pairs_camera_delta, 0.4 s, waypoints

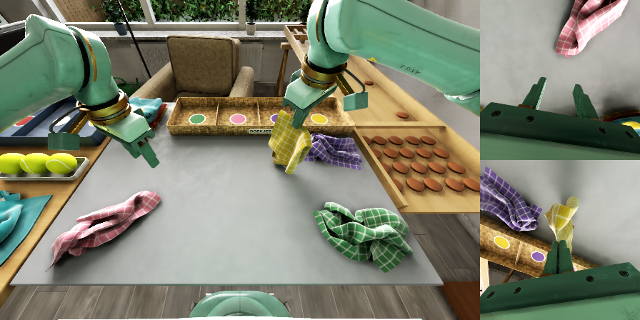R 144 -94 397, 2 46 89, -78 57 -28, 2. L -227 -7 380, 0 62 79, -88 -38 30, 50. Base. Head 0 52. Camera 1206, 0 -62 -78

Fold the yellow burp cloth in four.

R: position x=+53 y=-39 z=+20 rotation rx=+6.5 ry=-4.0 rz=-11.4 grip=-2 | L: position x=+0 y=+0 z=+0 rotation rx=+0.1 ry=-0.5 rz=-0.1 | base forward=+0 left=+1 turn_left=+0.0 | head pan=-0.1 tilt=+0.0
